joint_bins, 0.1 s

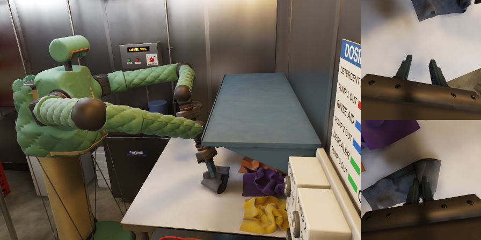R joints 105 36 -122 99 -106 67 -99, 873 -207 958, 33 -19 -92, -24 -96 11, 8. L joints 95 34 -94 113 83 -78 48, 726 2 1064, 20 -13 -97, -53 -85 0, 40. Torso joints 706. Base. Camera 1104 -1336 1646, -29 89 -34, 96 28 -8

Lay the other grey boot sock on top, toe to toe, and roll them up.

127 126 128 127 128 128 124 18 128 128 128 128 128 128 128 94 128 128 128 128
